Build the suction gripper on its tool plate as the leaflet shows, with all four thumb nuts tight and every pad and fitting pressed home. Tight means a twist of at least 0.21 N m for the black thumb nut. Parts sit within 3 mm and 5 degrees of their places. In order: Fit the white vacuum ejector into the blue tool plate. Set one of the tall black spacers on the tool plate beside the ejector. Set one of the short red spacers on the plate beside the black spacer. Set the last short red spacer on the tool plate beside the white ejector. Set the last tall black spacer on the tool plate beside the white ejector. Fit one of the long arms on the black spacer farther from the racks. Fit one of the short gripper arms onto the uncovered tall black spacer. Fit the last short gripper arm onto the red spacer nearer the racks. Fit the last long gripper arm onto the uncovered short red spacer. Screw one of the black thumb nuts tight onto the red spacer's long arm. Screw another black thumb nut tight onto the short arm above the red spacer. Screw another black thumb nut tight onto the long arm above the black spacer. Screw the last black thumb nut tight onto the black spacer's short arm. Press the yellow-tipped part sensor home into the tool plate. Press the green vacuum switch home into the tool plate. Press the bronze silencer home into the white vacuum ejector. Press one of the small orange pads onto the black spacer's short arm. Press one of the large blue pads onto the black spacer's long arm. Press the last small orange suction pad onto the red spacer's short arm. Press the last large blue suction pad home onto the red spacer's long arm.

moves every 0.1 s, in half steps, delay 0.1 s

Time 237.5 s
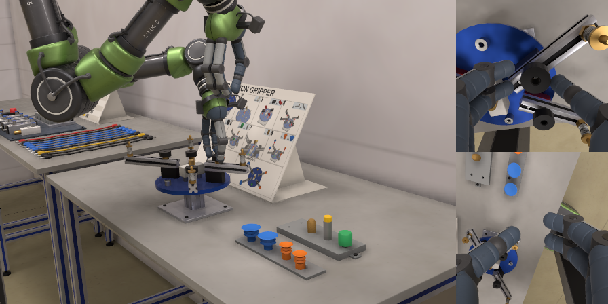C515 R497537515500600500442500419023t500480645i512520647m488520646e421535513 L487585580500600500533500406036t500527645i512475647m488474647e396532614

L496498499500494500500
L497498497500460500500
L497500493500426500500
L499500494500432500500
L499502496499452498500t500495500i500504500m500505500
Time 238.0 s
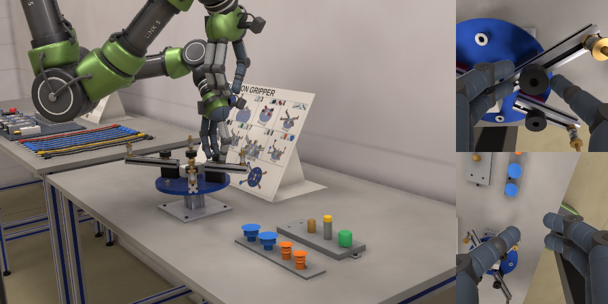C515 R497537515500600501442500419023t500480645i512520647m488520646e421535513 L487586580499600501551501414035t500527646i512475647m488474647e394532614

L500500500500444498500t500494500i500505500m500506500
L498502501500422498500t500494500i500505500
L498500500500432498500t500494500i500505500m500506500
L498498500499460498500t500499500i500505500m500506500
Li500501500m500506500
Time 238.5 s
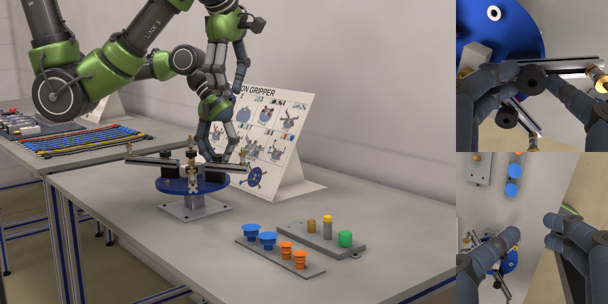C515 R497537515500600500442500419023t500480645i512520647m488520646e421535513 L487586579499600500583501444025t500522646i512479647m488480647e390533613

Lm500506499
Lt500492497i500505498m500504498
Lt500482493i500512495m500510495
L498498500502522500500t500478491i500516494m500514494
L496498501502562500500t500480492i500515495
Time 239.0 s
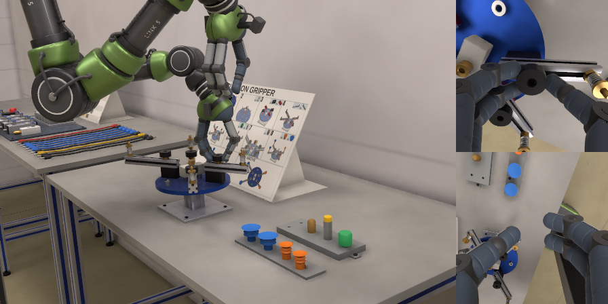C515 R497537515500600500442500419023t500480645i512520647m488520646e421535513 L488586579500600500589500453020t500520645i512481646m488484647e389534613

L496498501500600500500
L496498501498620500500
L498498501498626500500t500479491i500517494m500515494
L498496501498626500500t500476489i500519493m500517493
L498496501498628501500t500474488i500521492m500519492
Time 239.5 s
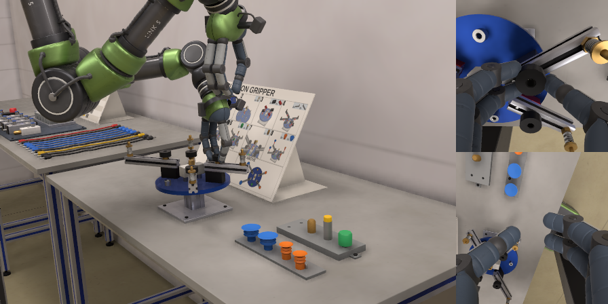C515 R497537515500600501442500419023t500480645i512520647m488520646e421535513 L487586579500600501541501409019t500518645i512481646m488484646e396532614

L500496502498628501500
L500496502500628502500
L500496500500626502500
L500496500500604502500
L500496500498564501500
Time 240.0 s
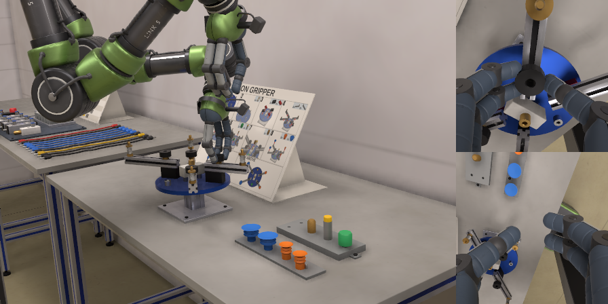C515 R497537515500600500442500419023t500480645i512520647m488520646e421535513 L487586579501600501450501413018t500518645i512482646m488484646e411526611

hold
L500496498500510500500
hold
hold
L500494498t500481492i500516494m500515494
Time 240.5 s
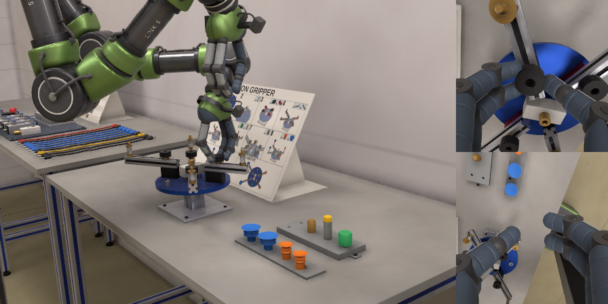C515 R497537515500600500442500419023t500480645i512520647m488520646e421535513 L487586579500600500428500430018t500518645i512482646m488484646e415523610

Lt500493498i500506499m500505499
Lt500501500i500499500m500499500
L500496498500494500500t500502500i500498500m500498500
L500498498500458500500t500503499i500497499m500497499
L500500500500418498500t500504499i500496499m500497499
L498500501500388498500t500507500i500494500m500492500
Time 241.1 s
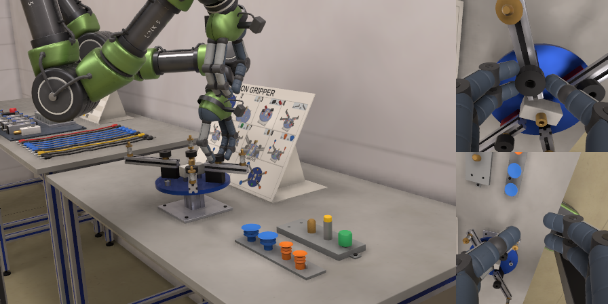C515 R497537515500600500442500419023t500480645i512520647m488520646e421535513 L487586579500600500438500422025t500521645i512479646m488480647e415523610

L496498501500376500500t500497501i500504501m500499500
L493498503498374500500t500497501i500504501m500499501
L496498501498380500500i500505500m500500501
L496498501499416498500t500495500i500506500m500499500
L498498500499456498500t500499500i500501500m500501500
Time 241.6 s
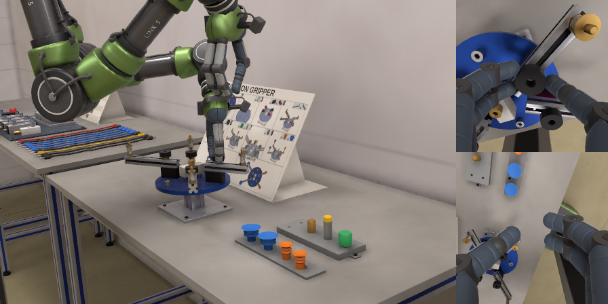C515 R497537515500600501442500419023t500480645i512520647m488520646e421535513 L487586579499600500521501402026t500521646i512480647m488477647e400530613

Lt500490496i500508497m500509497
Lt500481491i500516493m500517494
Lt500474487i500522491m500521492
Lt500476488m500517494
L497496503500514500500i500522491
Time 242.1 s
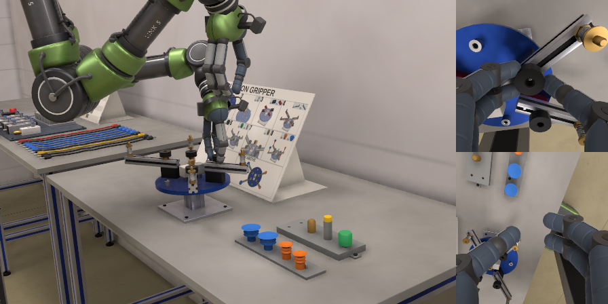C515 R497537515500600501442500419023t500480645i512520647m488520646e421535513 L487586579500600500532500405019t500518644i512481646m488483645e397532614

L497496503500538500500
L498496501500558500500
L498496501500570500500
L500496502500576500500
L500496502498578500500
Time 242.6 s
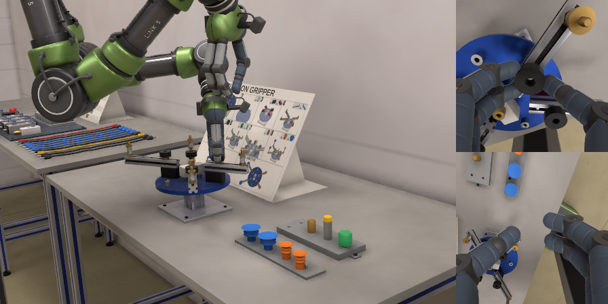C515 R497537515500600500442500419023t500480645i512520647m488520646e421535513 L487586579500600501500501400018t500517644i512480647m488485645e401530613

L501496502498570500500t500477489i500524490m500513495
L502496500498554500500
L502496500500540500500
L502496500500532500500
L498498501500498500500
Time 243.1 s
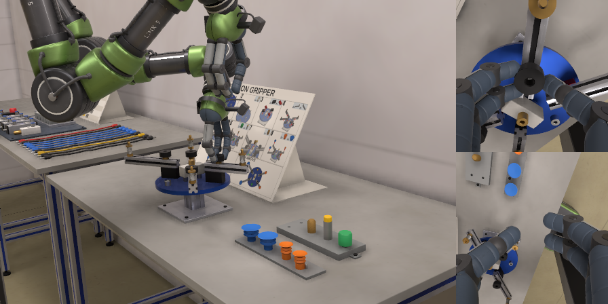C515 R497537515500600500442500419023t500480645i512520647m488520646e421535513 L487586579500600501460501408018t500517644i512480647m488485645e409527612

hold
hold
hold
hold
R517518506 L502496500t500481492i500521492m500510496
R543540510500502500500 L504494501t500492497i500509497m500504498
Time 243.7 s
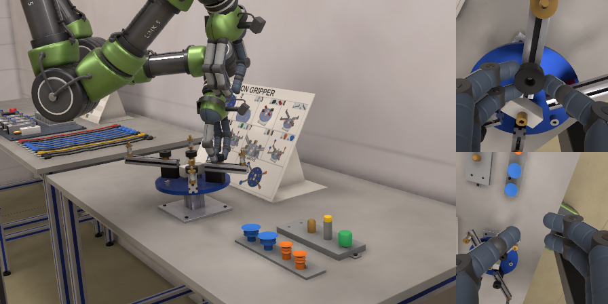C515 R497537515500600501442500419023t500480645i512520647m488520646e421535513 L487586579500600501463501407018t500517644i512480647m488485645e408527612

R568570516500504500500 L504492501t500501500i500499500m500499500
R584590517500506500500 L504490501t500502500i500498500m500498500
R592604519499506498500 L500478502t500502500i500497500m500497500
R594610522 L493462504500498500500t500503500i500496500m500497500
R592612521499504498500 L482432525500488500500t500505500i500496500m500494500
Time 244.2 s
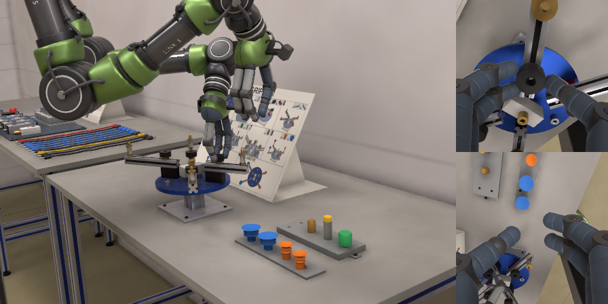C515 R511552518499600500440500420023t500480645i512520647m488520646e425534513 L487585579500600501463500407024t500521645i512478647m488482646e409527612

R590612521500506498500 L470408549500476500500m500494501
R588614520501506496500 L459400579500464500500t500504501m500495501
R586614520501506496500 L448406599500454500500t500505501i500497500m500494501
R584616519499504496500 L443420614500446500500
R580616518499504496500 L439430619500442500500
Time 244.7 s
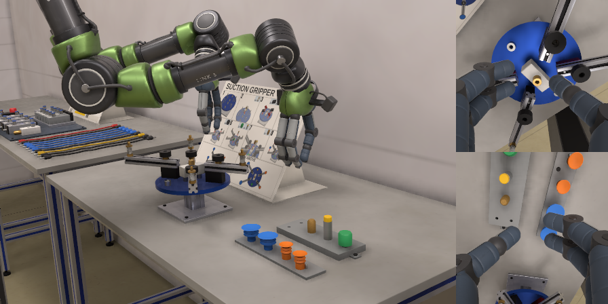C515 R531577522499600500437499422023t500480645i512520647m488520646e435531514 L482567590501600500481500402035t500527645i512474647m488475646e401530616

R562602514 L439438623500440502500
R543582510500504498500 L438444627500440502500
R521548505 L435448629500438502500
R507522504 L433452628502436500500
L433454630502436500500
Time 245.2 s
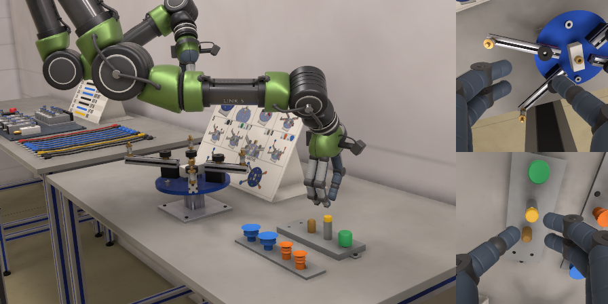C515 R544597525499600500435499424023t500480645i512520647m488520646e448526514 L470554617501600499524499403040t500529646i512472647m488472647e387534622

L435458631502436500500
L434460633500436502500
L436464633500436502500
L436466633501436502500
L434466633501436502500
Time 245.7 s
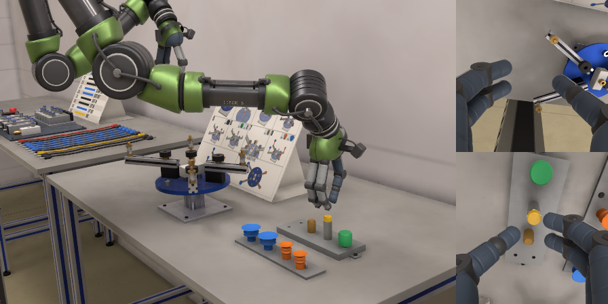C515 R544598525500600500435500424023t500480645i512520647m488520646e448526514 L456545644501600499566499425040t500529646i512472647m488472647e379535625

L434468635501434502500
L435470631502436500500
L443474612502446500500
L455480586502458500500
L473488553501474502500
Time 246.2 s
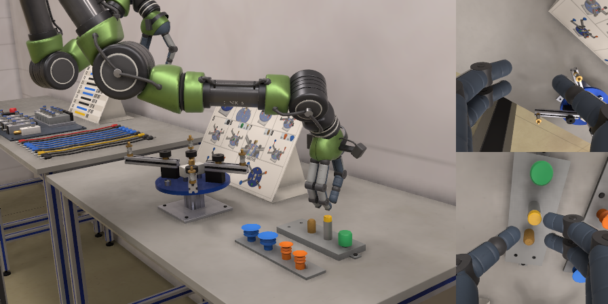C515 R545598525500600500435500424023t500480645i512520647m488520646e448526514 L443538672501600499593499462040t500529646i512472647m488472647e378535630

L486496525
hold
hold
hold
hold
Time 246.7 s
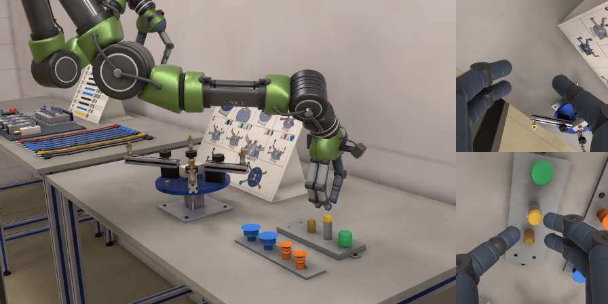C515 R545598525500600500435500424023t500480645i512520647m488520646e448526514 L440537679500600499596500473040t500529646i512472647m488472647e379535632

R499516498499500498500
R499532498
R499546498
R499548498
R498542500
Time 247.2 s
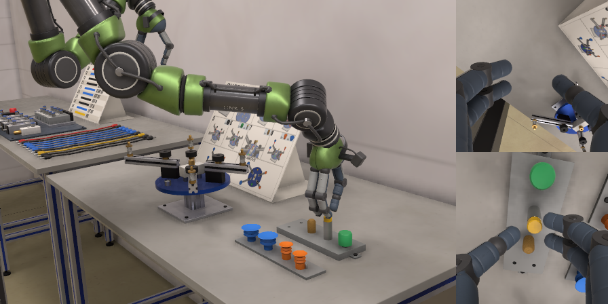C515 R545604525500600500435500424023t500480645i512520647m488520646e449526514 L440537679500600500596500473040t500529646i512472647m488472647e379535632

R498532500t500503500i500495500m500496500
R498520500t500504500m500495500
Rt500504500i500494500
Rt500504500i500494500m500495500
Rt500504500i500494500m500495500
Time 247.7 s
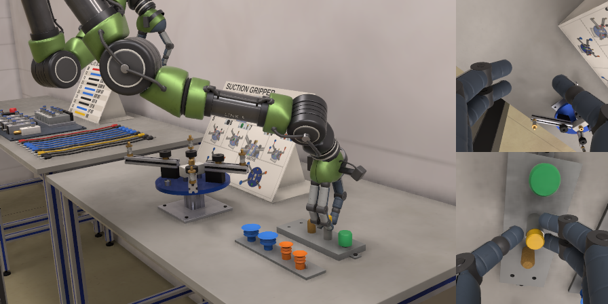C515 R545610524500600500435500424015t500483645i512514647m488515646e452524514 L440537679500600500596500473040t500529646i512472647m488472647e379535632

Rt500504500i500494499m500495500
R498500500t500499500i500494499m500500499
Rt500503499i500497499m500497499
Rt500507497i500495498m500494498
R498494500t500509497i500497498
